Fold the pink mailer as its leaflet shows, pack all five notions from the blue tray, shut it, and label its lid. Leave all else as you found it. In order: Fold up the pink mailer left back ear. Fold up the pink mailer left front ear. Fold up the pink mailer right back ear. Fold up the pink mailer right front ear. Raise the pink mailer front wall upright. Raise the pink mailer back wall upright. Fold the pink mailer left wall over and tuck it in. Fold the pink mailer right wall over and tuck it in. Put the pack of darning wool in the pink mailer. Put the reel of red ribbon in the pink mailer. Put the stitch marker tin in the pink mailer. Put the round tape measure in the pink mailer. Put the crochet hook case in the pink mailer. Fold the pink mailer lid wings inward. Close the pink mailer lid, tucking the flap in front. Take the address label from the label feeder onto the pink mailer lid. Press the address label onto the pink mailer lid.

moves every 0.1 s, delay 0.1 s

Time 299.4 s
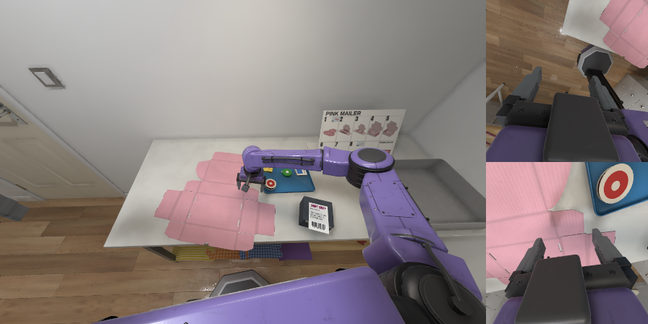C551 R508667347499600500599501485094e580585315 L367585283500600499599500517094e438503245 E491550

hold
hold
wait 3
L501503502498501500500
L503507505495503500500
L505513509491505500500e494504512
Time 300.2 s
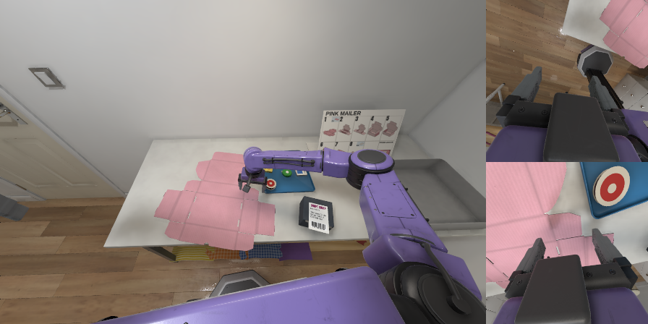C551 R510668348500600500599500484094e580586315 L367585283500600499599501517094e438503245 E491550

R500500500 L508519513488508500500e491505516
L512527517484511500500e488507521
L515533521481514501500e487510528
L519540525478516501500e485514534
L522546528477519502500e483519538
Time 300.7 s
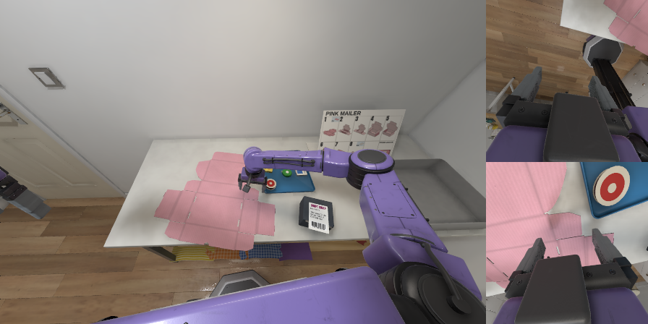C551 R510668348500600500599500484094e581586315 L370593288498598482600503505094e435506253 E491550

L527552531477521502500e481523541
L532557534478524502500e480528543
L539562536480525502500e479533544
L546566538483527501500e479538544
L554569539487527500500e478543542
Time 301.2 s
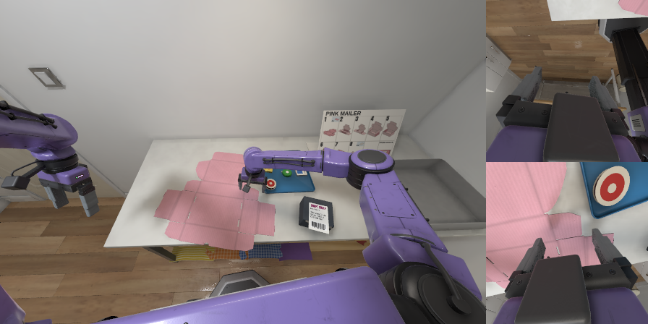C551 R510668348500600500599500484094e581586315 L381613301486587454597502475094e427515269 E491550

L562570540492527498500e477547540
L569569541497525496500e477551536
L574566541502522494500e477554533
L578561541507518492500e477557528
L579554542511513491500e477559523
